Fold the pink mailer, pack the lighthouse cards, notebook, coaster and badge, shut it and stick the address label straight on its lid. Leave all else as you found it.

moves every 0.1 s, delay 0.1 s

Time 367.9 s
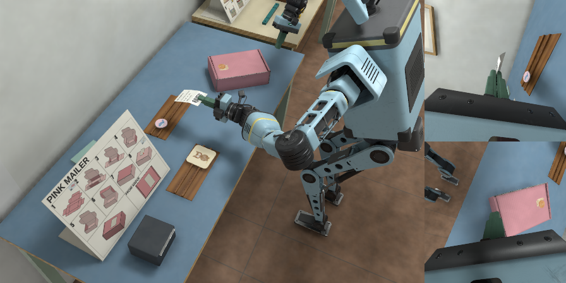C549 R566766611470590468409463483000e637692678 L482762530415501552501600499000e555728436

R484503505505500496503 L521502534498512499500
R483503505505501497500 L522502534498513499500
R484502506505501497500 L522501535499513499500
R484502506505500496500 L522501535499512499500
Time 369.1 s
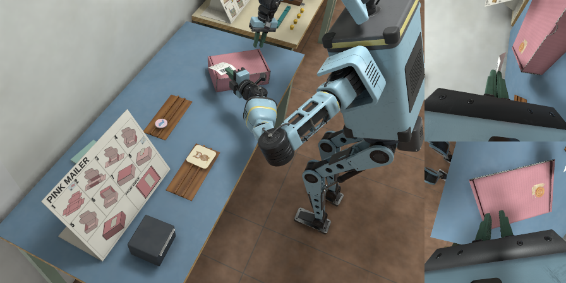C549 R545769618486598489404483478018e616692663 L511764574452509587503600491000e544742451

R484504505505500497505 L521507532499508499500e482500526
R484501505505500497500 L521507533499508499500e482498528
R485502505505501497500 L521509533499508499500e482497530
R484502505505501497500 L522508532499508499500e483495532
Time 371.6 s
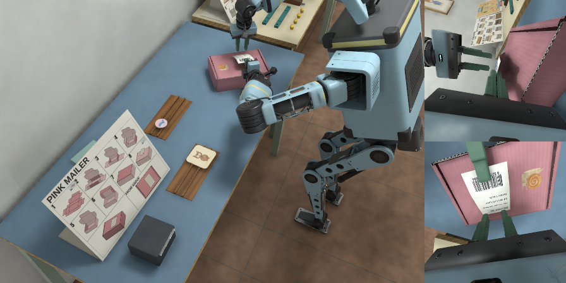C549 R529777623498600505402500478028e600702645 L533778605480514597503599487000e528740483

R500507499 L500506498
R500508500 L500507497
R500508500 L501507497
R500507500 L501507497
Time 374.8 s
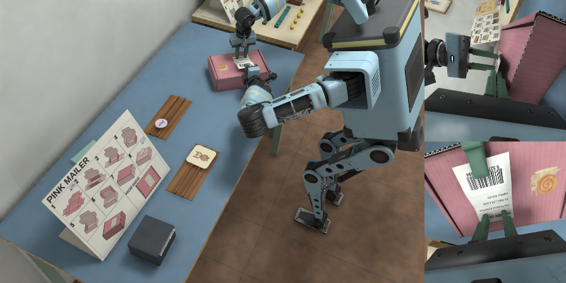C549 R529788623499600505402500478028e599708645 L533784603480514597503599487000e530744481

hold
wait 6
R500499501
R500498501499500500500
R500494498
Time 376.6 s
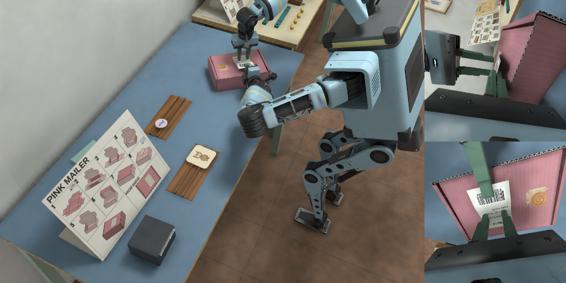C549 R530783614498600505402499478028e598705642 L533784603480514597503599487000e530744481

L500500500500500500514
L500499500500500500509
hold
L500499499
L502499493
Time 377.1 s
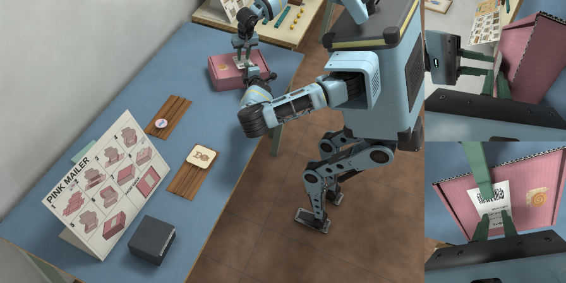C549 R530783614498600504402499478028e598705642 L533783603480514597503599487008e530744481

L503498486500500500503
R500500499 L503497482
L503497482500500500505
L502497482
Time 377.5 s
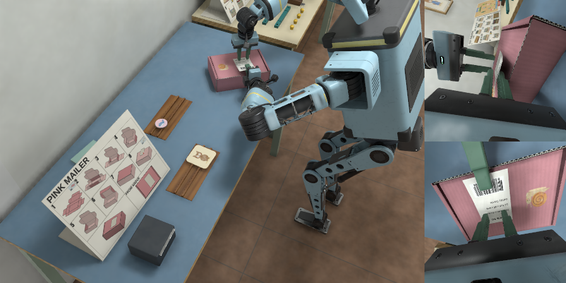C549 R530783614498600504402499478028e598705642 L534783598480514597503599487011e531743476

L501496483500500500504
L501495483
L500495483500500500505
L498495483
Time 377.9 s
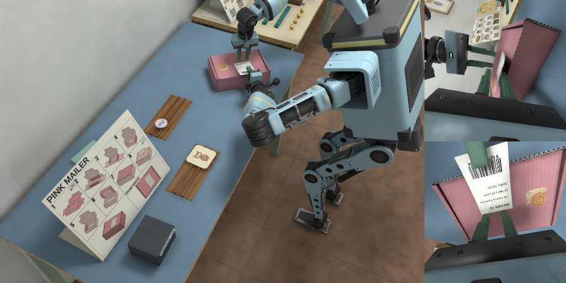C549 R530783614498600504402499478028e598705642 L535781591480514597503599487020e533741468

L496495483500500500505
L496494483
L496494484
L497496490
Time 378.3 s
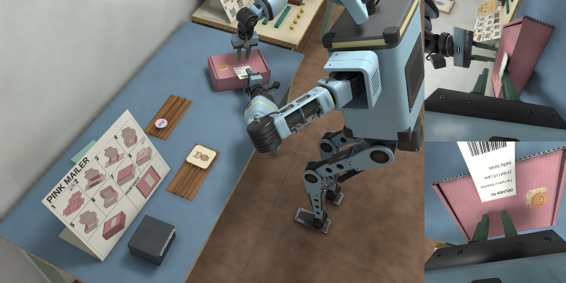C549 R530783614498600504402499478028e598705642 L533779583480514597503599486030e537739460

hold
hold
hold
hold
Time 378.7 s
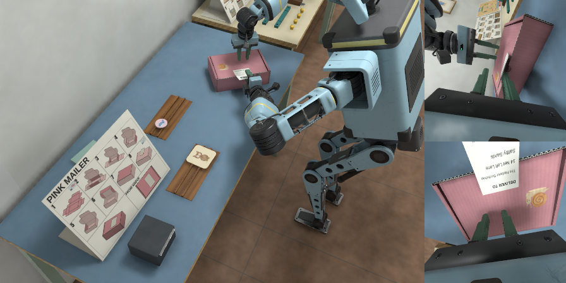C549 R530783614498600504402499478028e598705642 L533778581480514597503599487030e538738458

R499495503 L500501500500500500490
R499491507 L500502501500500500480
R498489509 L500503501
R498490509500500499500 L500503501500500500489
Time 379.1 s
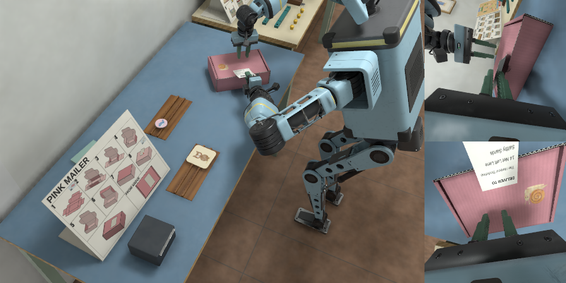C549 R530781616498600504402499478028e599704643 L533778581480514597503599487010e538738458

R498490508 L500503500
R499490508501500500500
R499490508 L500501500
R499490509
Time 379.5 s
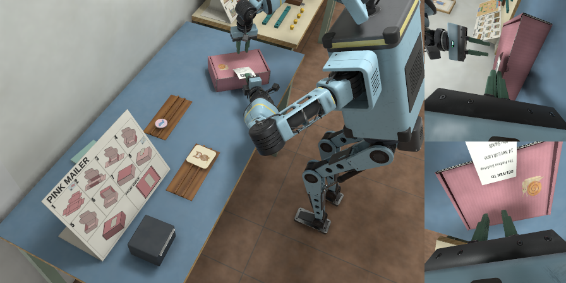C549 R529776620499600505402500478028e599703644 L532779581480514597503599487000e538739458

R499491509
R499491508
R499494505
hold
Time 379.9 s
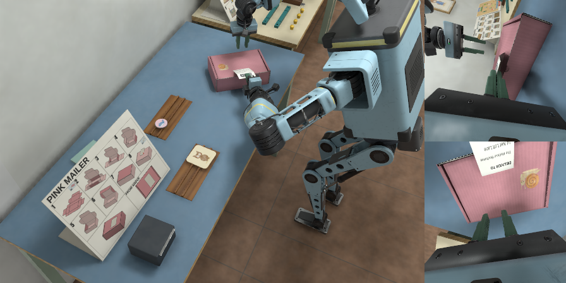C549 R529772623499600505402500478028e601701646 L532779581480514597503599487000e538739458

hold
hold
L500493501
L500487503
L500489506
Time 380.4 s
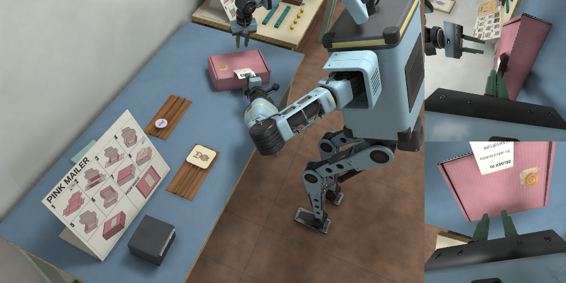C549 R529772623499600505402500478028e601701646 L532778581480514597503599487000e538738458

L499493509
L500496513
L500496516
L501498517
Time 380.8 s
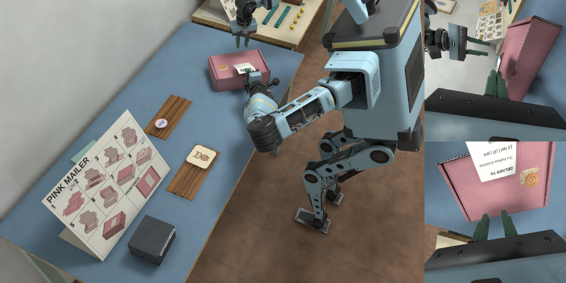C549 R529772623499600505402500478028e601701646 L532774585480514597503599487000e536737461

L500498518e490498519
L500499517
R500500500 L500500516
L500501515
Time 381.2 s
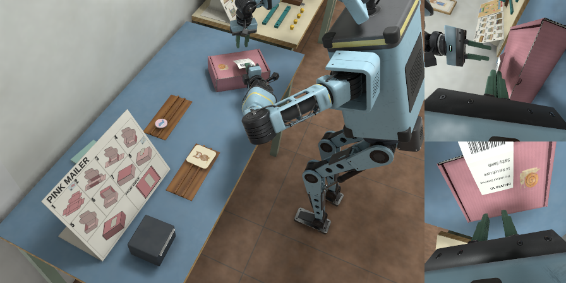C549 R529772623499600505402500478028e601701645 L533774593480514597503599487000e532737469

L500500516
L500500516
L500501515
L499502515
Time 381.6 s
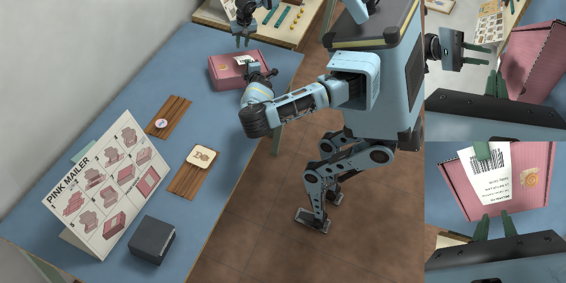C549 R529772623499600505402500478028e601701645 L533774599480514597503599487000e530738476

L499502515
L500501509
hold
hold
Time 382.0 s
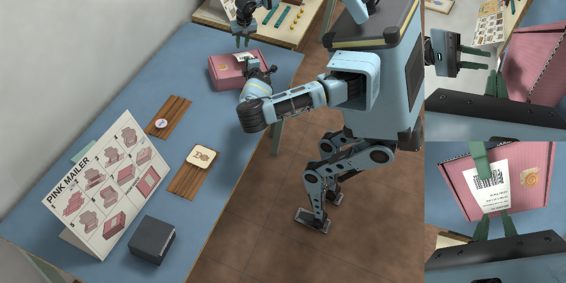C549 R529772623499600505402500478028e601701646 L533775605480514597503599487000e528739482

L500500500
hold
hold
hold
R501503499 L500503501
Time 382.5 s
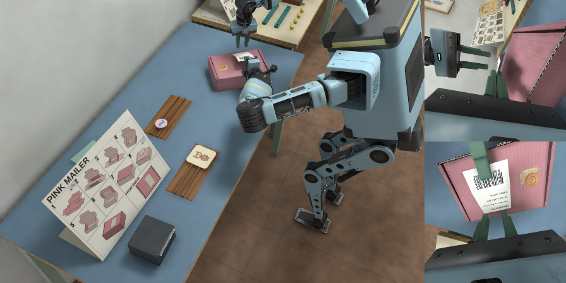C549 R529772623499600505402500478028e601701646 L533775605480514597503599487000e528739482

R501506499 L500506502
R500508500 L500507502
R500508500 L500506501
R500508500 L500506500
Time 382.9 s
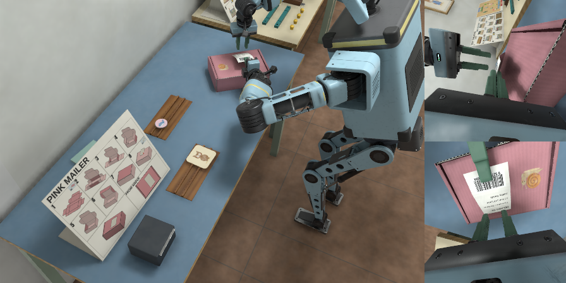C549 R529775623499600505402500478028e600702646 L533777606480514597503599487000e528740483

R501508500 L500505499
R500507500 L501505499
R500507500 L501505498
R500508500 L501506498
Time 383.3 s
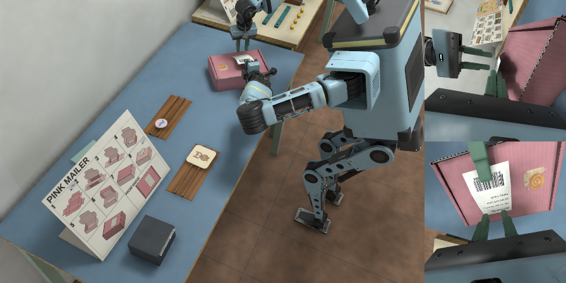C549 R529778623499600505402500478028e600703646 L533779606480514597503599487000e529742483

R500508499 L500507498
R500508500 L500507498
R500508500 L500507498
R500509500 L500506499
